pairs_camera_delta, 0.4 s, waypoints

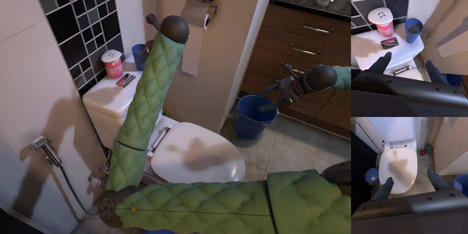R 358 -68 881, -66 30 69, 32 -72 62, 90. L -75 -227 810, -34 6 94, 87 -35 34, 92. Camera 1409, 3 -64 -77

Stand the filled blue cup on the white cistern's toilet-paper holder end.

done
